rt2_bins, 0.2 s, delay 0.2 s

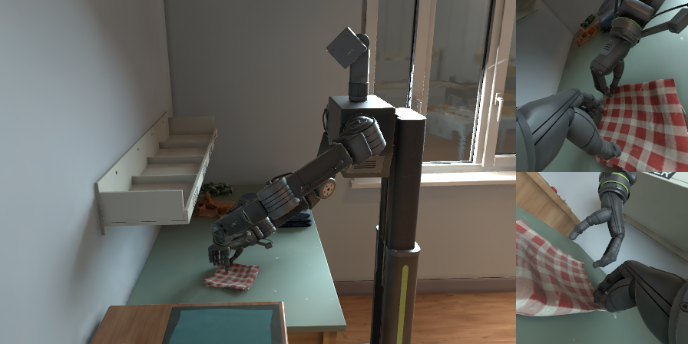R 512 -17 20, 47 27 -84, 72 43 54, 0, tips 12 37 103, 17 44 105, 4 40 105, -11 38 102, -24 40 92. L 516 66 57, -4 10 -99, -38 92 11, 60, tips 12 -3 105, 18 -75 105, 4 -75 105, -10 -76 102, -24 -78 91. Base. Camera 371 1495 867, 1 -95 -31, -100 0 -2

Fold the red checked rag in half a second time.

0 128 128 126 128 128 128 255 128 128 128 128 128 128 128 128 128 128 128 128 128 128 128 128 128 128 128 128 128 65 128 128 128 128 128 128 128 128 128 128 128 128 128 128 128 128 128 128
